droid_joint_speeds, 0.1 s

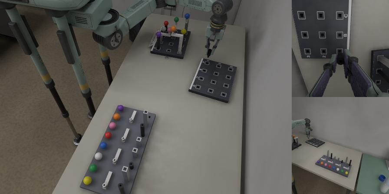R joints -67 100 79 95 79 100 67, 721 162 119, -1 -1 -100, -99 12 1, 16. Torso joints 612. Base. Camera 667 -814 876, -19 60 -78, 96 28 -1

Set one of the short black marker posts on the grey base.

[0.00, -0.10, 0.13, -0.01, 0.14, -0.11, 0.09, 1.00, 0.000, 0.000, 0.000, 0.00]
